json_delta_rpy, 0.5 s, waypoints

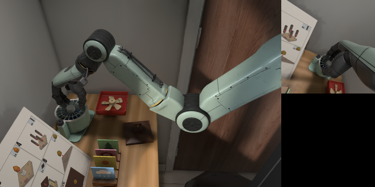R 723 -105 931, 1 0 -100, 97 -24 1, 42, tips 19 26 149, 31 87 150, 8 87 150, -13 49 80. Base. Camera 466 412 1426, 3 -76 -65, -100 -4 0

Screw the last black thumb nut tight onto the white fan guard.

{"arm": {"position": {"x": -83.1, "y": -39.5, "z": 9.5}, "rotation": {"roll": -0.1, "pitch": 0.5, "yaw": -1.1}, "grip": 0.72, "thumb": {"thumb_x": -0.1, "thumb_y": -21.8, "thumb_z": 0.1}, "index": {"index_x": 0.0, "index_y": 21.7, "index_z": 0.1}, "middle": {"middle_x": 0.0, "middle_y": 21.7, "middle_z": 0.1}, "ring": {"ring_x": 0.0, "ring_y": 0.0, "ring_z": -0.2}}, "base": {"forward": 0.1, "left": 0.0, "turn_left": 0.0}}
